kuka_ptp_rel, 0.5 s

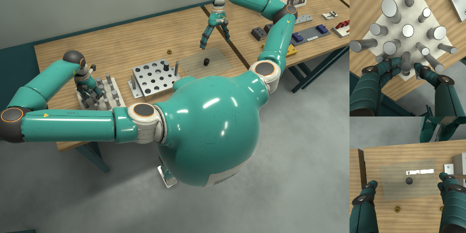R joints 85 73 -64 102 114 -107 -37, 371 -273 1048, -34 1 -94, 2 100 0, 126, tips 0 -75 146, 12 74 147, -12 74 147. L joints 76 99 -76 123 -83 75 -93, 343 375 961, 0 0 -100, -70 -71 0, 27, tips 0 22 145, 12 -22 147, -12 -22 147. Torso joints 487. Base. Camera -236 296 1771, 37 -25 -89, -41 -91 8

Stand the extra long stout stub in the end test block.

L: PTP_REL {A1 -0.49, A2 -0.40, A3 -0.23, A4 -0.02, A5 -0.61, A6 -0.55, A7 0.30}
L: GRIP(15.1)
L: SET_thumb({thumb_x 0.0, thumb_y -2.0, thumb_z 0.0})
L: SET_index({index_x 0.0, index_y -1.5, index_z 0.1})
L: SET_middle({middle_x 0.0, middle_y 0.8, middle_z 0.1})
